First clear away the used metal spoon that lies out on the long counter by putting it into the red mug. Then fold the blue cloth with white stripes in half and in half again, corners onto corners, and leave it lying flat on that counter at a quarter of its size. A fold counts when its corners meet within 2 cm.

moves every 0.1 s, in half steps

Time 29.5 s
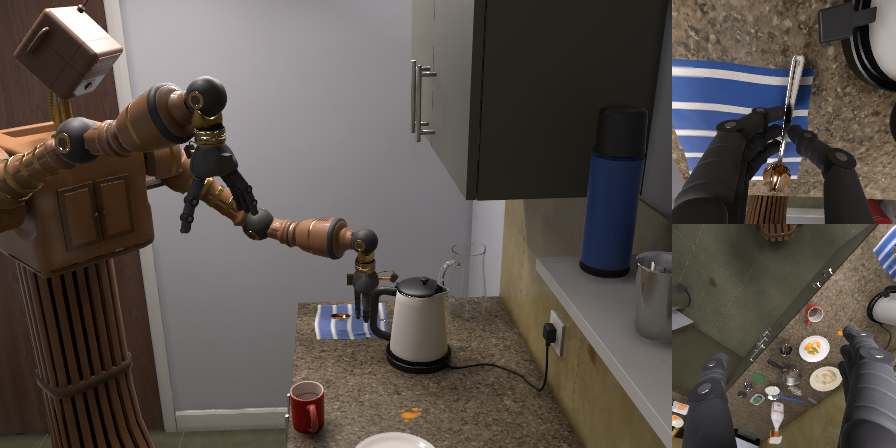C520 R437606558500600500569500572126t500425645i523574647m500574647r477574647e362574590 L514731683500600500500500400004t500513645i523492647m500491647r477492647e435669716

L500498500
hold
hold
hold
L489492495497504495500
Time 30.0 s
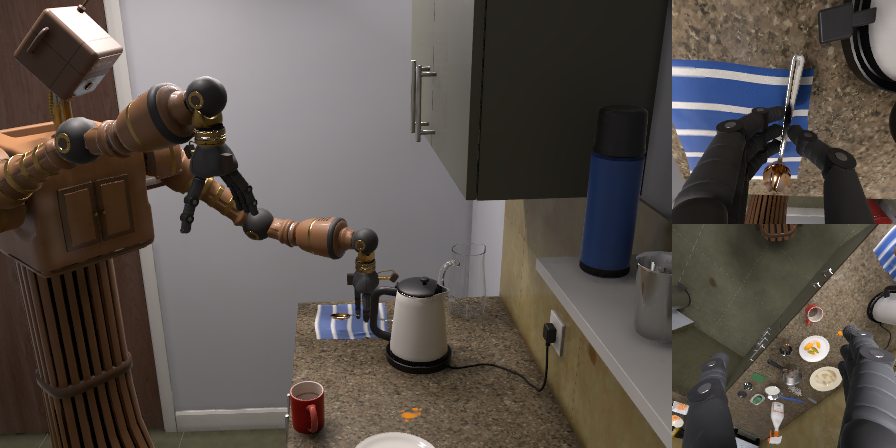C520 R438606558500600500569500572126t500425645i523574647m500574647r477574647e362574590 L514730683501600500500500400004t500513645i523492647m500491647r477492647e435669716

L477482492493508490500
L464472486490512485500
L455466480486514480500
L449464479485516479500
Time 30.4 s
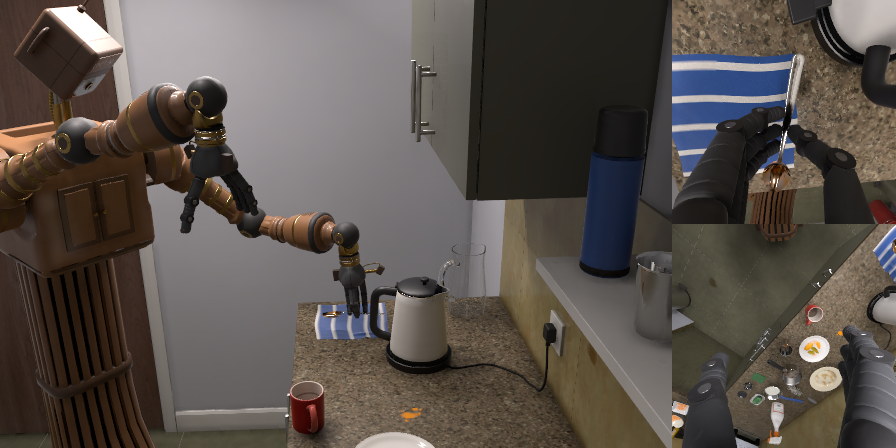C520 R437606558500600500569500572126t500425645i523574647m500574647r477574647e362574590 L506724679514599491490492401004t500513645i523492647m500491647r477492647e428673729

L448464478485518479500
L450464476485518479500
L451464475486516480500
L452466473486516480500
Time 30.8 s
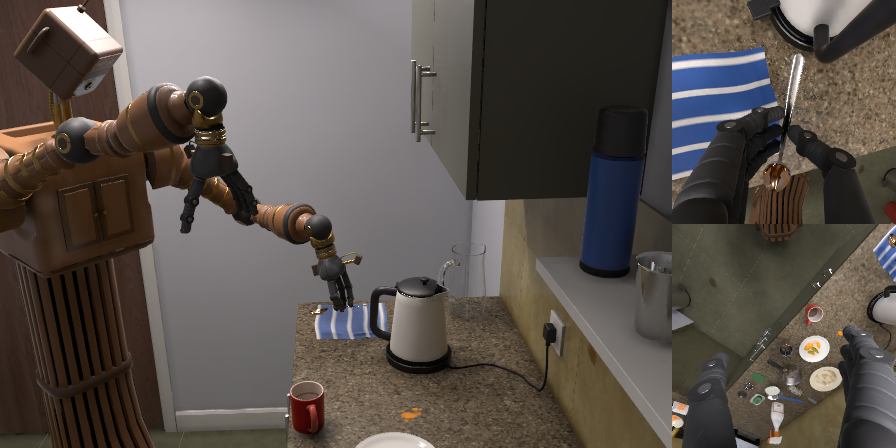C520 R438606558500600500569500572126t500425645i523574647m500574647r477574647e362574590 L496716673528594478475485404004t500513645i523492647m500491647r477492647e422669747

L454466469485518479500
L457466462485518479500
L459466458484518480500
L464468452485516479500
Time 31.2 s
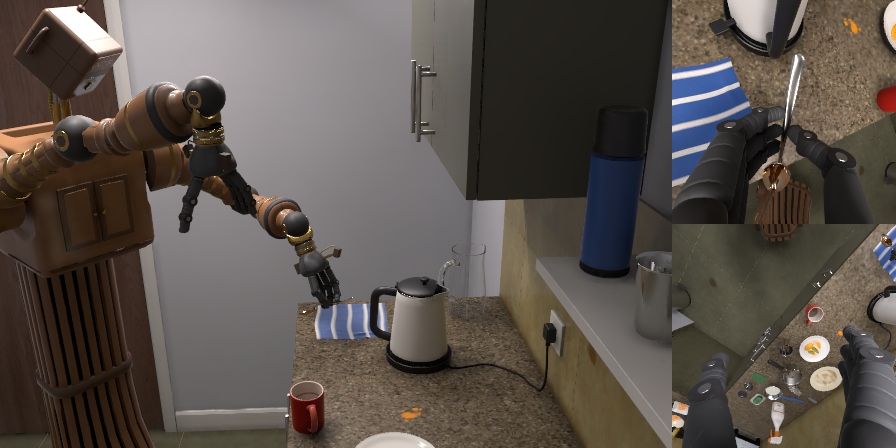C520 R437606558500600500569500572126t500425645i523574647m500574647r477574647e362573590 L486709664538585464459480411004t500513645i523492647m500491647r477492647e419663757

L471472444485516479500
R503502498 L477474435485516479500
L478474430485518479500
L479474427485516479500
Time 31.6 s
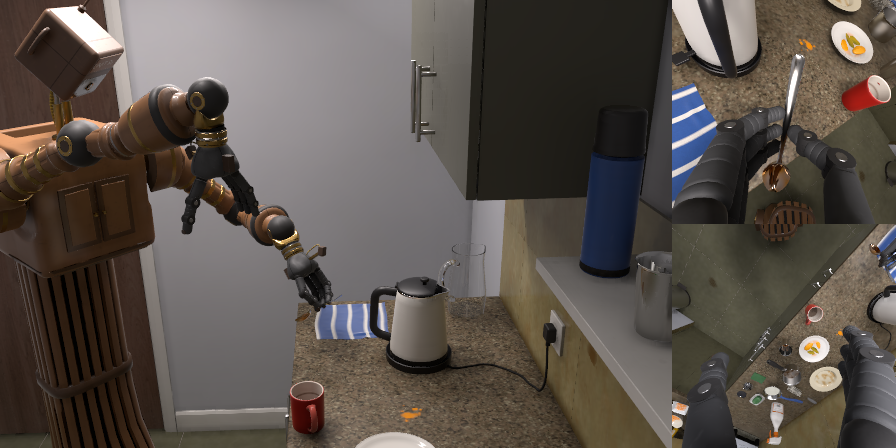C520 R438607558500600500569500572126t500425645i523574647m500574647r477574647e362575589 L481703649546573450445479419004t500513645i523492647m500491647r477492647e413671754

L480474426488516479500
R494496499 L486476420488516479500
L492480415487514482500
L497484415489514484500
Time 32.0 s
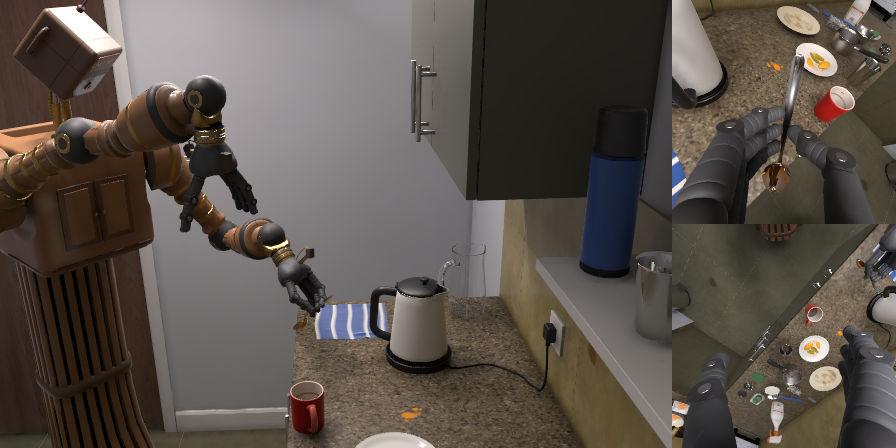C520 R437606558500600500569500572126t500425645i523574647m500574647r477574647e362574590 L478698634549562439435480427004t500513645i523492647m500491647r477492647e404686738

L499484413489514484500
L496484417489512484500
L495482419489512484500
L495482423490512482500
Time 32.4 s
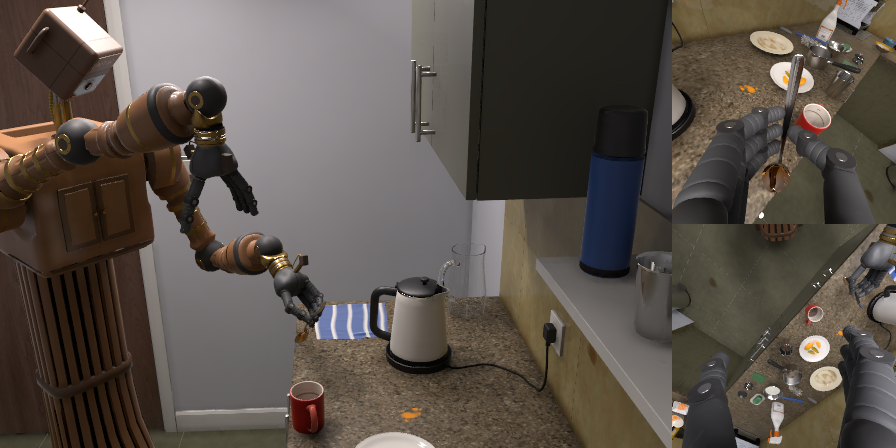C520 R437606558500600500569500572126t500425645i523574647m500574647r477574647e362575590 L478694613550549428425484436004t500513645i523492647m500491647r477492647e397695717

L499484421490512482500
R500500500 L499486418489512484500
L498486419489512484500
L496486425490512485500
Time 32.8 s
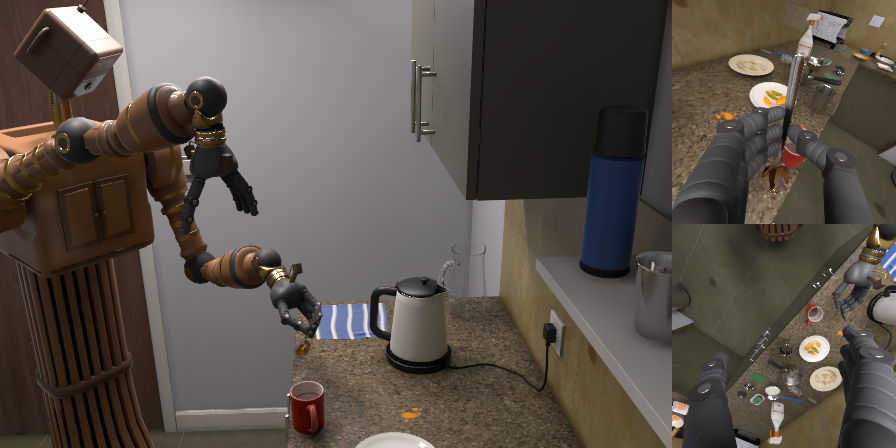C520 R438606558500600500569500572126t500425645i523574647m500574647r477574647e362574590 L477691597549538422418489444004t500513645i523492647m500491647r477492647e392697700

L498488426490512485500
L498494431490512485500
L498500433490512485500
L499504435490512485500
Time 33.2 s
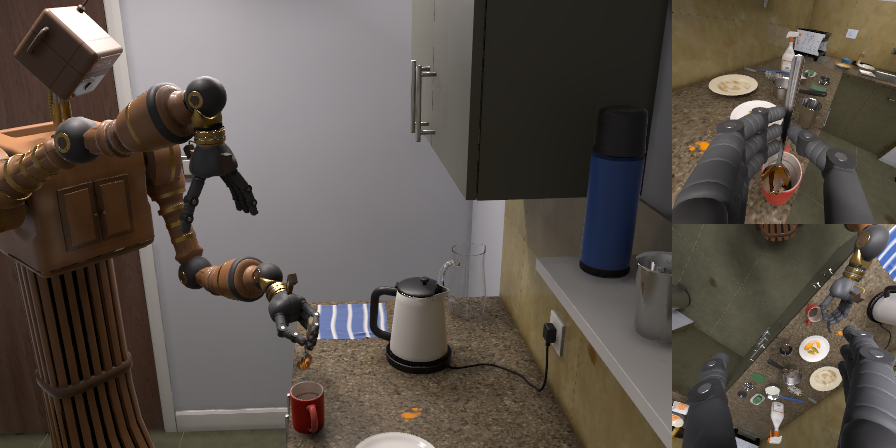C520 R437606558500600500569500572126t500425645i523574647m500574647r477574647e362574590 L477690580545527415412494452004t500513645i523492647m500491647r477492647e391695688

L500508440490512485500
L500508454492508488500
L500506468494506492500
L499504484
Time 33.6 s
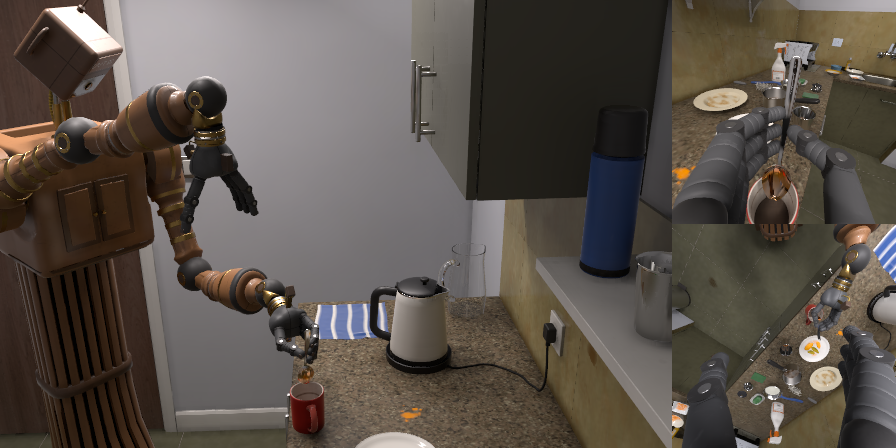C520 R437606558500600500569500572126t500425645i523574647m500574647r477574647e362574590 L477692569541518410409499458004t500513645i523492646m500490647r477492647e392693681

hold
hold
hold
hold
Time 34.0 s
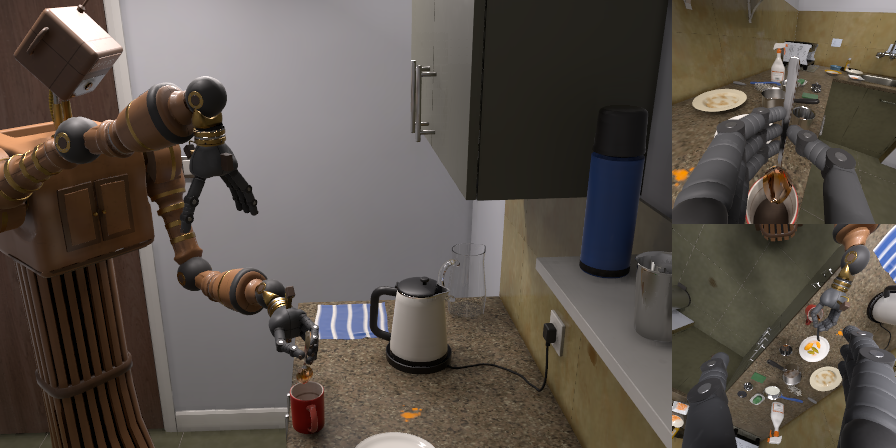C520 R437606558500600500569500572126t500425645i523574647m500574647r477574647e362574590 L477692569540517410409500459004t500512645i523493646m500490647r477493647e392693680

L500510500
L501522502m500505498
L499534503
L498542504
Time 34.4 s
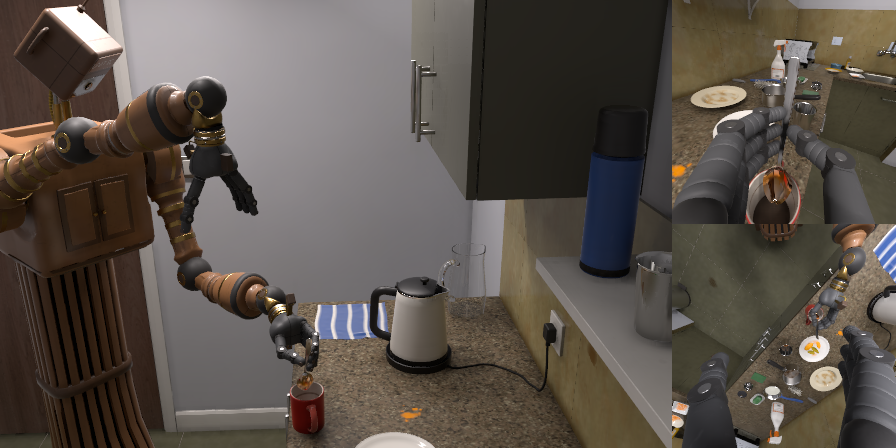C520 R437606558500600500569500572126t500425645i523574647m500574647r477574647e362574590 L477698569540517410409499459004t500512645i523493646m500490647r477493647e392693681

L499544506
L499544506
L498544504i500500501
L498542504
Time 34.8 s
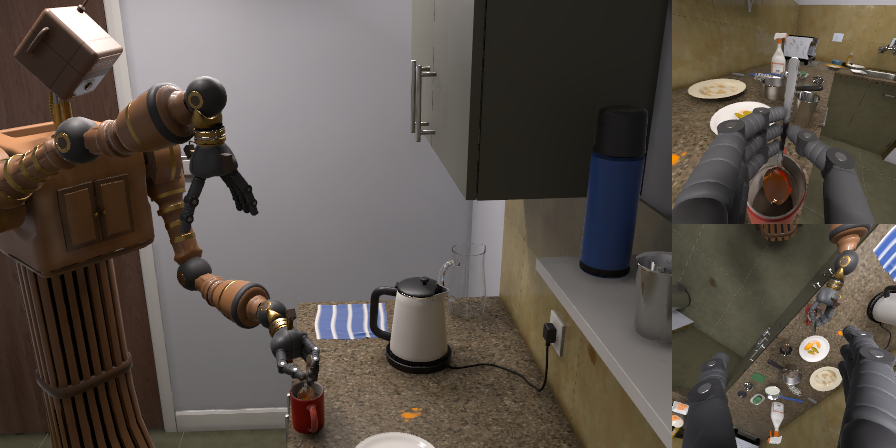C520 R437606558500600500569500572126t500425645i523574647m500574647r477574647e362574590 L476708570540517410409500459004t500512645i523493646m500490647r477493647e391694682

L498534504
L498524504t500497499m500504499
L499512503t500499500m500501500
Lt500501500i500499500m500499500r500499500
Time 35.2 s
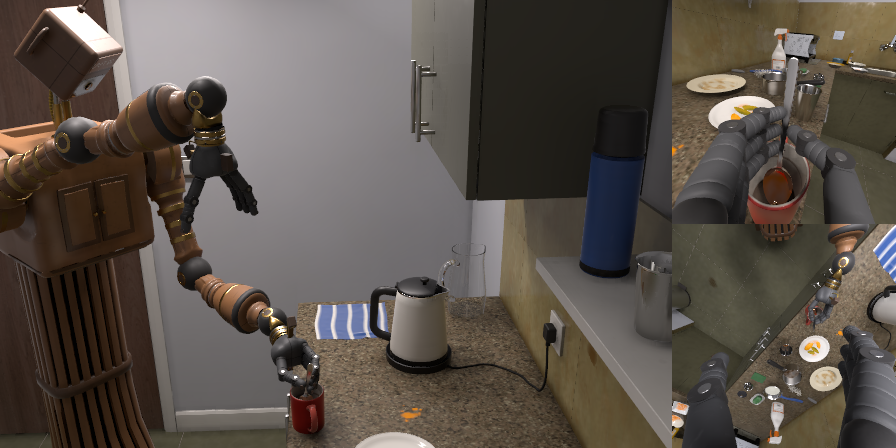C520 R437606558500600500569500572126t500425645i523574647m500574647r477574647e362574590 L476712571540517410409500459005t500512645i523493647m500489648r477493646e391694682

Lt500502500i500498500m500498500r500497500
Lt500504500i500496500m500497500r500496500
Lt500505500i500495500m500496500r500495500
Lt500510500i500488500m500490499r500488500
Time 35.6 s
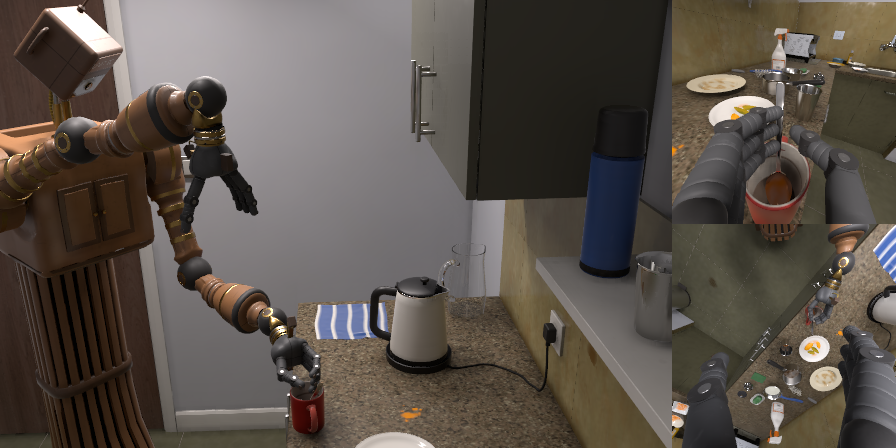C520 R437606558500600500569500572126t500425645i523574647m500574647r477574647e362574590 L476712571540517410409500459013t500517645i523489647m500486648r477489646e391694682

Lt500507500i500489500
Lm500494499
hold
hold
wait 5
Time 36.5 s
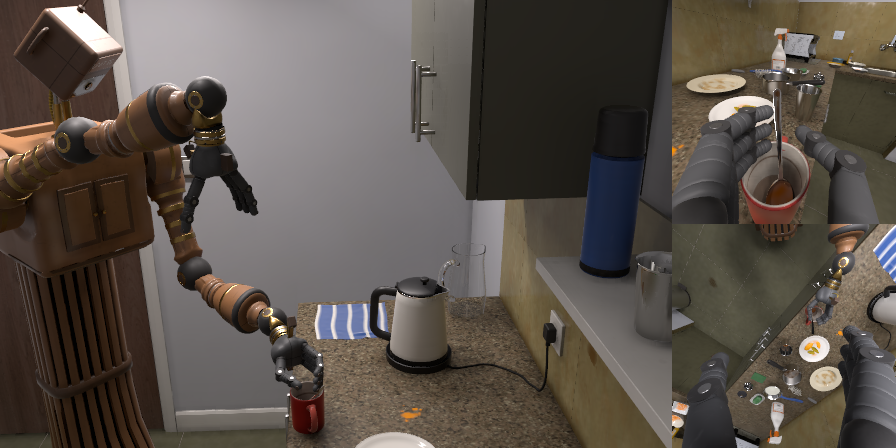C520 R437606558500600500569500572126t500425645i523574647m500574647r477574647e362574590 L476712571540517410409500459026t500523645i523479647m500478647r477479647e391694682

L492488513
L486476529t500504500i500497500m500497500r500496500
L479466551502502503500t500507500i500493500m500494500r500493500
L476462563506502508500m500494500
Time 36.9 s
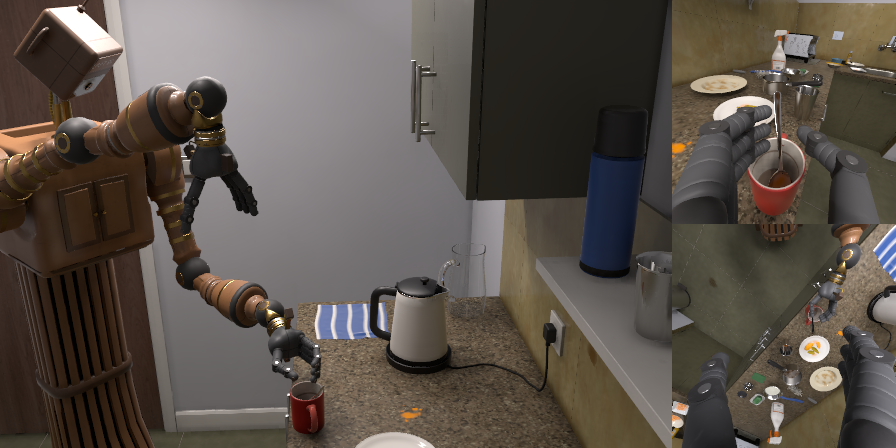C520 R437606558500600500569500572126t500425645i523574647m500574647r477574647e362574590 L474708577540519410409499459031t500525645i523476647m500476647r477476647e388696688

L484486562510502518500
L498514553514504527500
L506530547514506531500
L509534545517504532500
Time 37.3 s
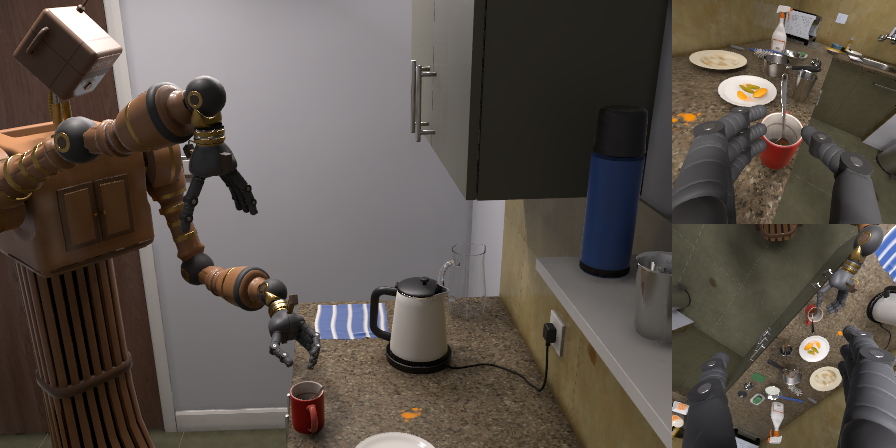C520 R437606558500600500569500572126t500425645i523574647m500574647r477574647e362574590 L472708588534532412409489461039t500529645i523472647m500472647r477472647e391697699

L509534548519500531500
L508530550519498531500
L507528556520496530500
L510526556522492528500
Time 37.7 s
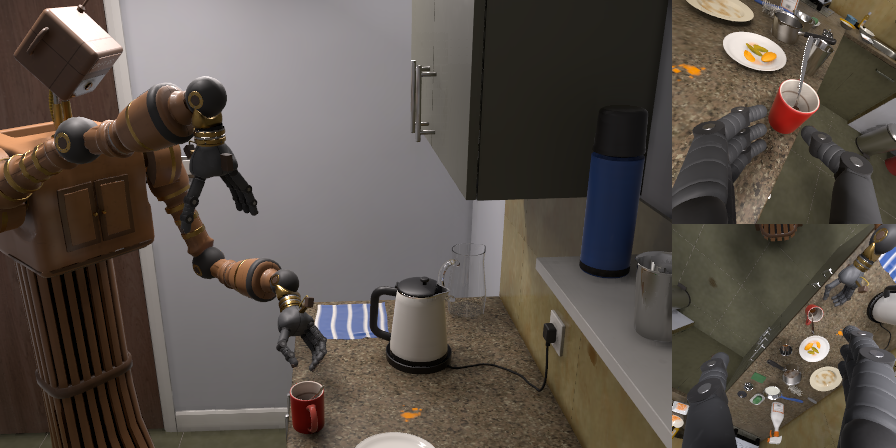C520 R437606558500600500569500572126t500425645i523574647m500574647r477574647e362574590 L474717600524553419414472457039t500529645i523472647m500472647r477472647e398695706

L511528558522490528500
L512526560521490527500
L513524564523488526500
L511520565523486526500
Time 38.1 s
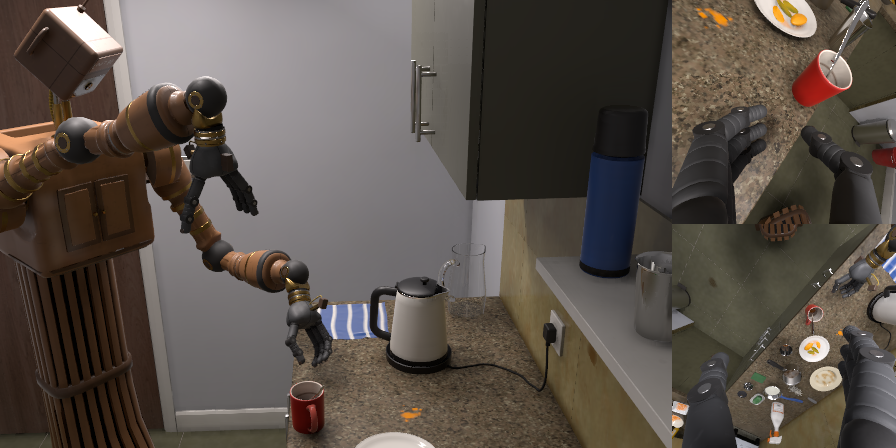C520 R438606558500600500569500572126t500425645i523574647m500574647r477574647e362574590 L476723612518568429424464446039t500529645i523472647m500472647r477472647e404692712

L511518565523484523500
L512516567523482523500
L511514568522480521500
L512512570524480520500
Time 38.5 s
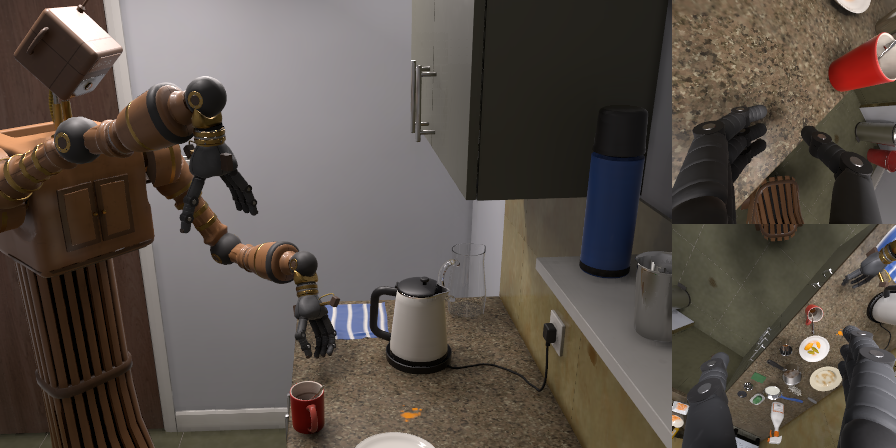C520 R437606558500600500569500572126t500425645i523574647m500574647r477574647e362574590 L479727627513582444439462430039t500529645i523472647m500472647r477472647e409689718

L512510570524480517500
L512508570524478517500
L511506568523476516500
L512502570522476514500
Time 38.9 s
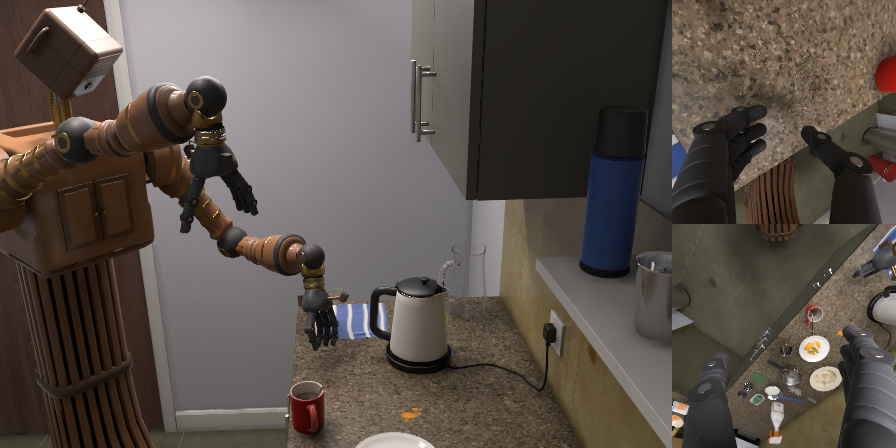C520 R437606558500600500569500572126t500425645i523574647m500574647r477574647e362574590 L482730643509592462457469415039t500529645i523472647m500472647r477472647e414686723

L510500571524476513500
L509498569524476513500
L511496568522474511500
L509494566524474510500
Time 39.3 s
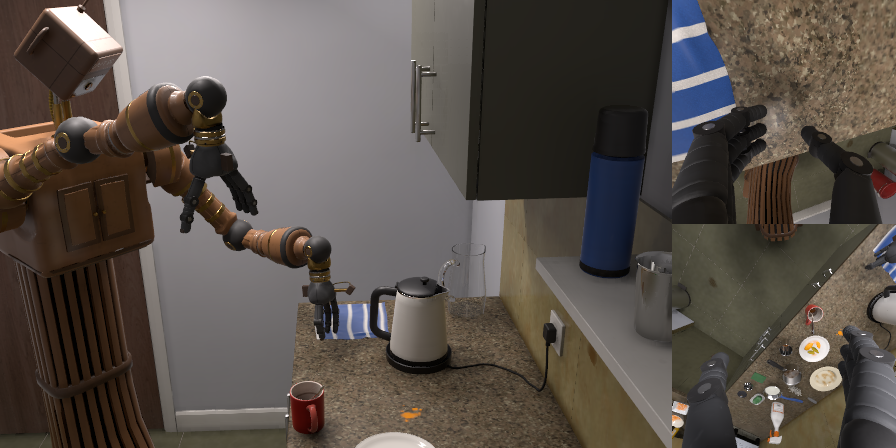C520 R437606558500600500569500572126t500425645i523574647m500574647r477574647e362574590 L485730661505598481479483404039t500529645i523472647m500472647r477472647e418682728

L508492568524474510500
L507490566523474508500
L506492554519478506500
L505494538513484505500
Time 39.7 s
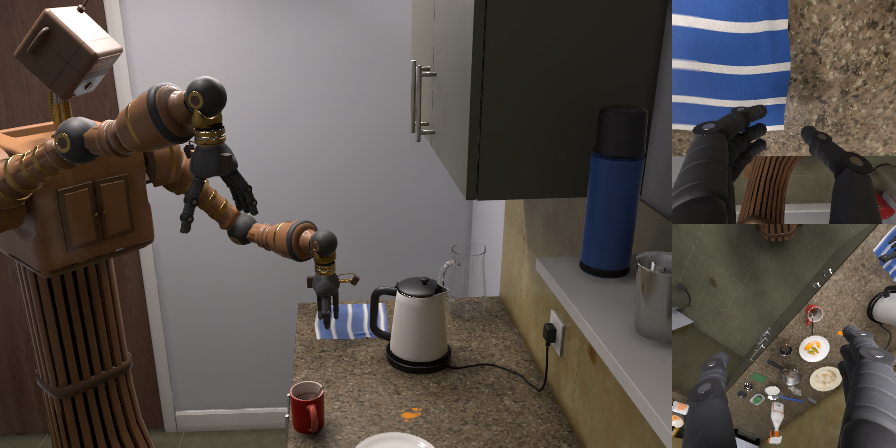C520 R437606558500600500569500572126t500425645i523574647m500574647r477574647e362574590 L486728675501600498498498400039t500529645i523472647m500472647r477472647e421679731

L504496519507492503500
hold
L498500501
hold
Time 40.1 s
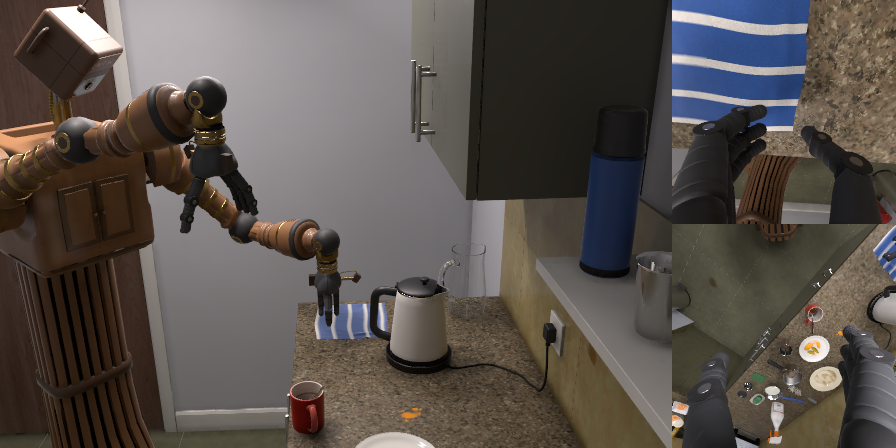C520 R437606558500600500569500572126t500425645i523574647m500574647r477574647e362574590 L487728678500600501502501400039t500529645i523472647m500472647r477472647e421678732

L498504501
L500532500
L500560500
L499564498
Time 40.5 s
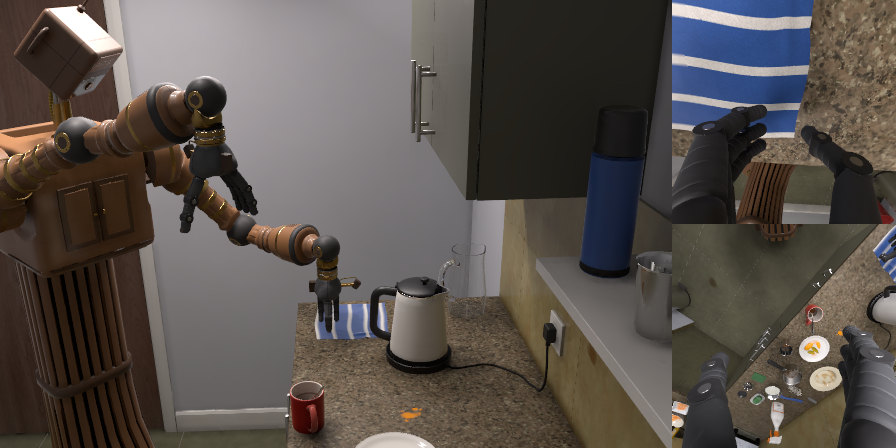C520 R437606558500600500569500572126t500425645i523574647m500574647r477574647e362574590 L487733678500600501502501400039t500529645i523472647m500472647r477472647e419680730

L499550498
L500526500
hold
Lt500498500i500501500m500501500r500501500
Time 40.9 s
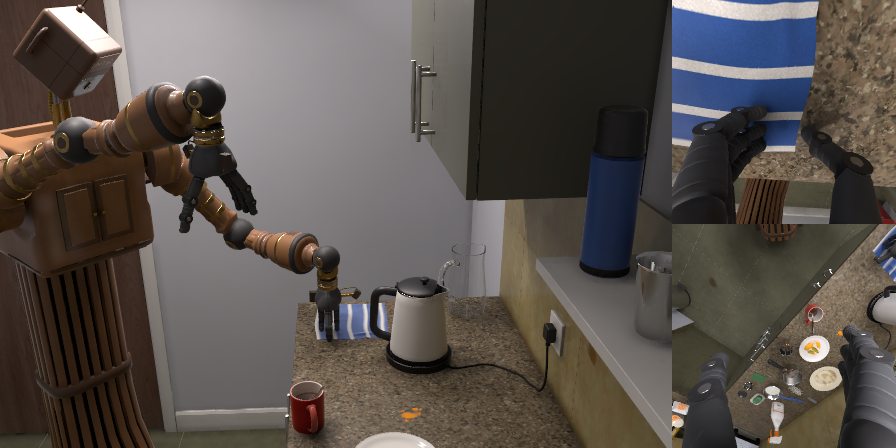C520 R437606558500600500569500572126t500425645i523574647m500574647r477574647e362574590 L487741677500600501502501400039t500529645i523472647m500472647r477472647e418682728

Lt500494499i500503500m500503500r500503500
Lt500490497i500505499m500505499r500505499
Lt500488497i500506499m500505499r500506499
Lt500492498m500504499
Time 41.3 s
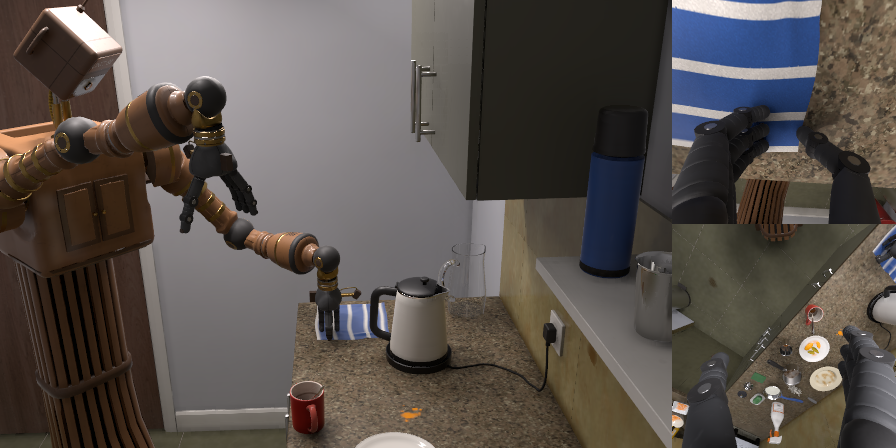C520 R437606558500600500569500572126t500425645i523574647m500574647r477574647e362574590 L487741678500600502502502400028t500522643i523476646m500476646r477476646e418682728

L498504497t500493499i500505500m500504500r500504500
Lt500494499i500505500m500504500r500504500
Lm500504500
Lt500496500i500503500m500504500r500503500
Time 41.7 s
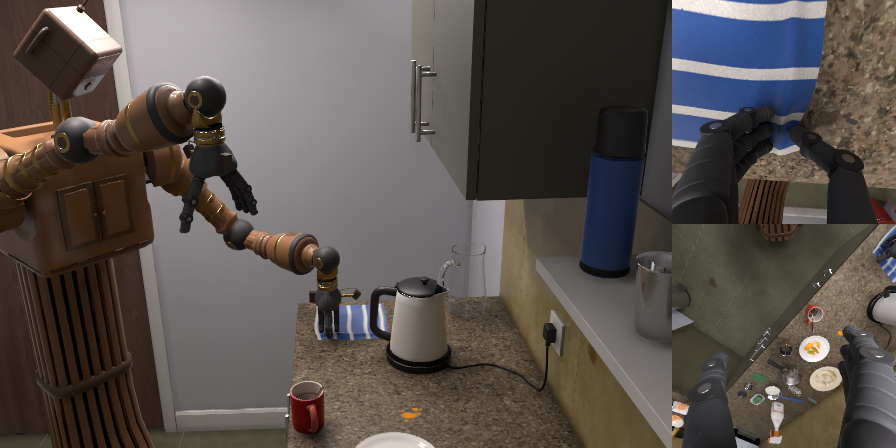C520 R437606558500600500569500572126t500425645i523574647m500574647r477574647e362574590 L487741678500600502502502400016t500515642i523481645m500481645r477481645e418682727

Lt500496500i500503500m500504500r500503500
Li500503500r500504500
Lt500496499i500504500m500503500r500504500
L501504497i500504500m500503500r500504500
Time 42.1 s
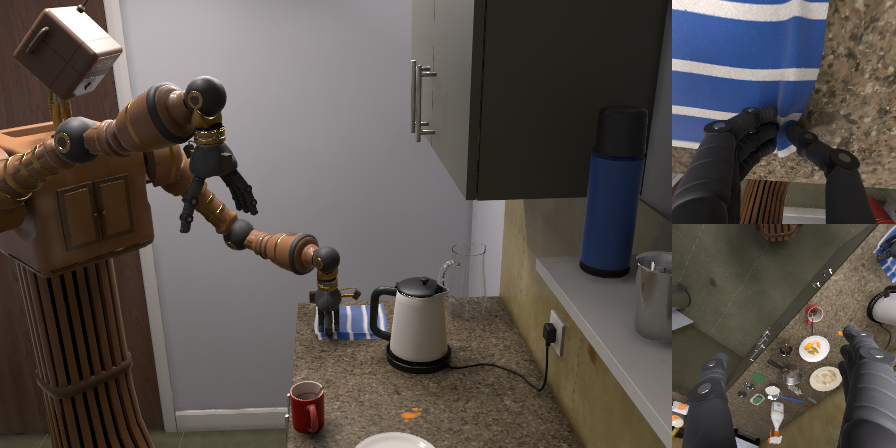C520 R437606558500600500569500572126t500425645i523574647m500574647r477574647e362574590 L487741677500600502502502400009t500511642i523485645m500485645r477485645e418682727

Lt500497499m500503500
Lt500497499i500502500m500503500r500502500
L499502498i500502500r500502500
Lt500497500i500502500m500502500
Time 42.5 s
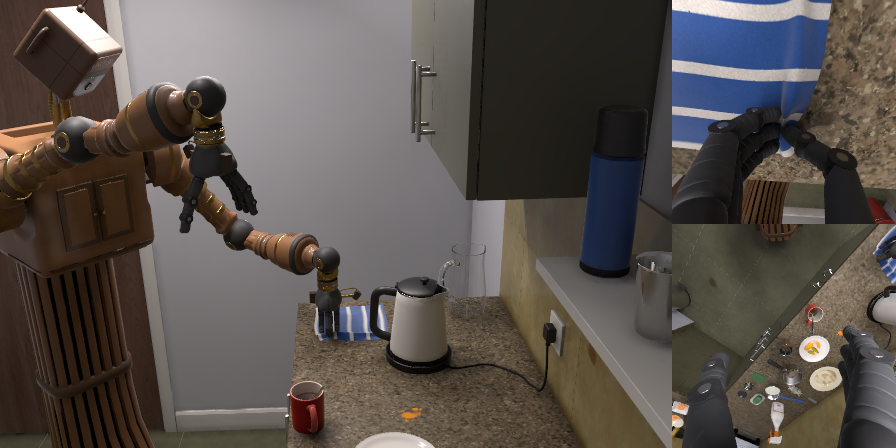C520 R437606558500600500569500572126t500425645i523574647m500574647r477574647e362574590 L487741677500600502502502400002t500508641i523488645m500488645r477489645e418682727

L499502498r500502500
Li500502500m500501500
L499502498t500498500m500502500
Li500502500r500501500
L499502498t500498499m500503500r500502500
Lt500497499
Li500501500
Li500501500
hold
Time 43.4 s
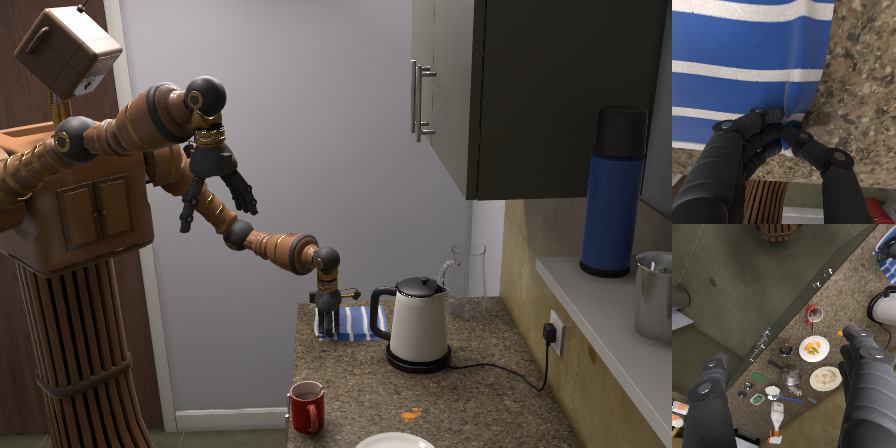C520 R437606558500600500569500572126t500425645i523574647m500574647r477574647e362574590 L487741677500600502502502400000t500506642i523492645m500489645r477492644e418682727

L500500500i500501500r500501500
L499492506m500504499
L499478513500498500500i500501500
L499460523t500496499m500504499
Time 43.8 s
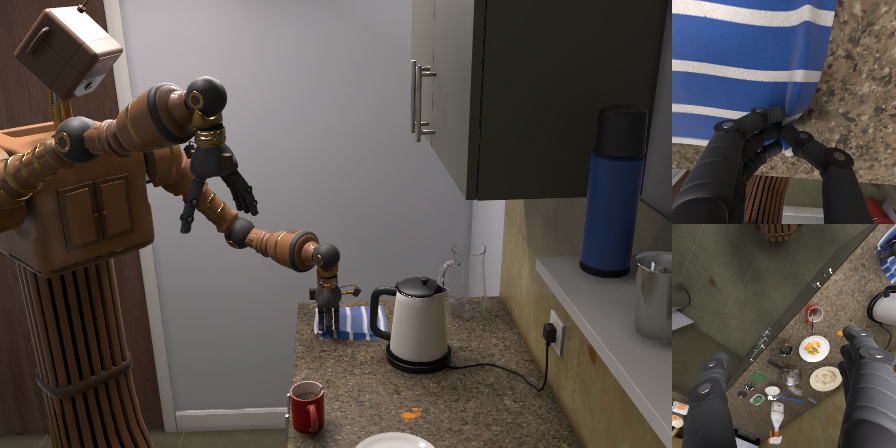C520 R438606558500600500569500572126t500425645i523574647m500574647r477574647e362574590 L487738679500600502503502400000t500506642i523492645m500489645r477493644e418681729

L498450533498498501500
L497452541498498501500i500501500
L497456546498498501500m500505499r500501500
L500462549500496500500t500496498i500501500
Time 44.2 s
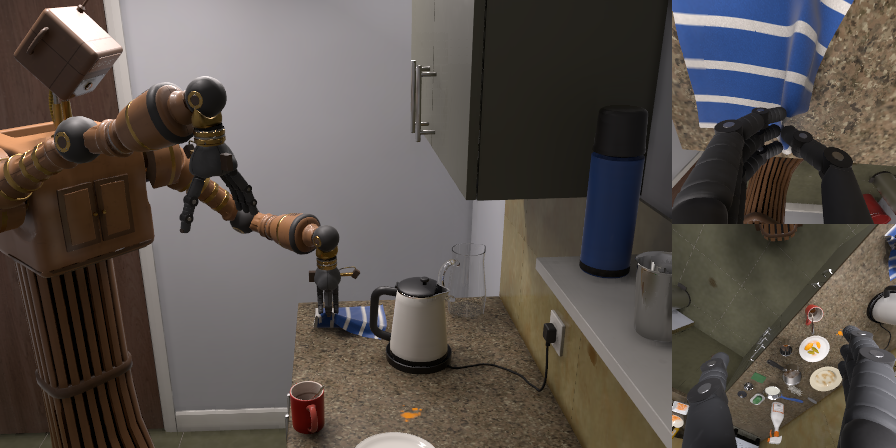C520 R437606558500600500569500572126t500425645i523574647m500574647r477574647e362574590 L487728688500600501504501400000t500506642i523493645m500489646r477493644e421673741

L501468550
L498474543498498501500i500501500r500501500
L499480530m500506498
L499490516t500495498
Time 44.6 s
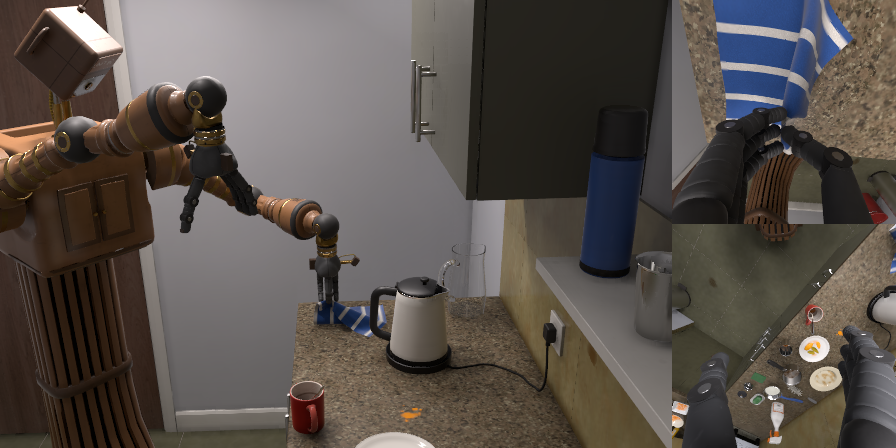C520 R437606558500600500569500572126t500425645i523574647m500574647r477574647e362574590 L487723696500600500506500400000t500506642i523494645m500489646r477494644e423663753

hold
hold
hold
Li500501500r500501500
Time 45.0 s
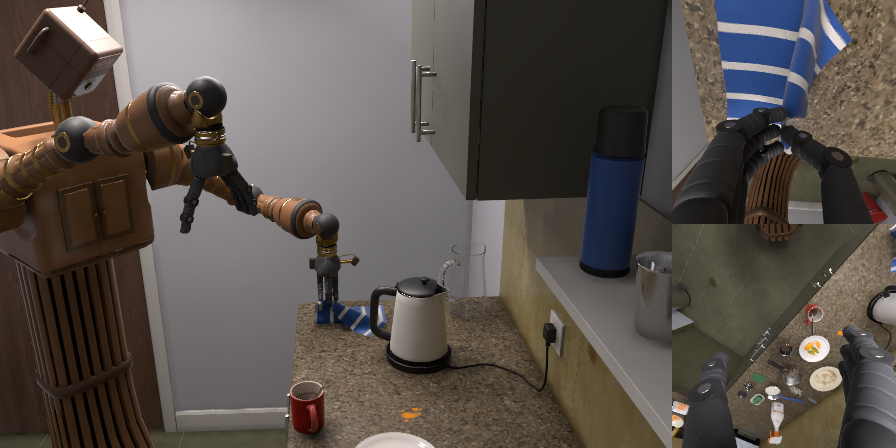C520 R437606558500600500569500572126t500425645i523574647m500574647r477574647e362573590 L487723696500600500506500400000t500506642i523494645m500489646r477494644e424662754

L499500503
L498506511
L496514519
L495524528
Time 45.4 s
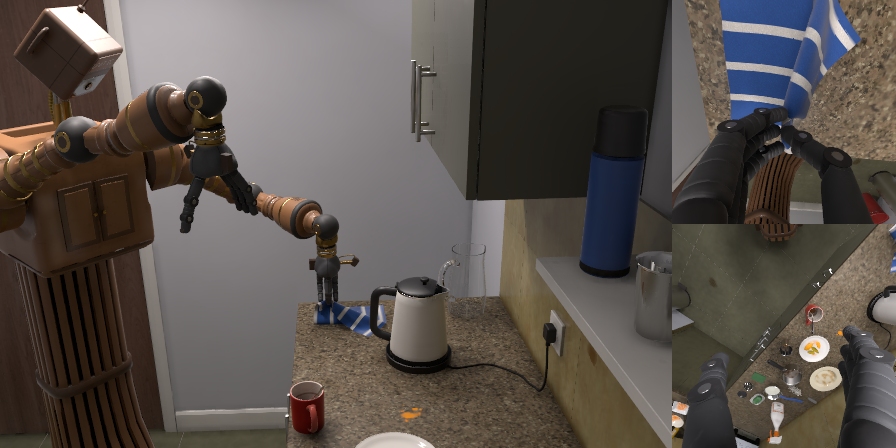C520 R437606558500600500569500572126t500425645i523574647m500574647r477574647e362574590 L486725699500600500506500400000t500506642i523495644m500489646r477495644e423661756

L492530535
L493534536
L494534533
L493536529
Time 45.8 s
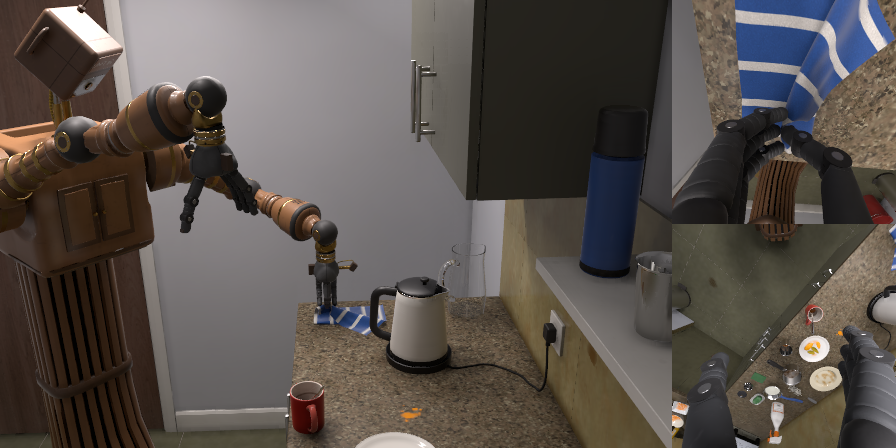C520 R437606558500600500569500572126t500425645i523574647m500574647r477574647e362574590 L485732706500600500506500400000t500506642i523495644m500489646r477495644e421658760

L494536523
L495530518
L496520512
L497510507
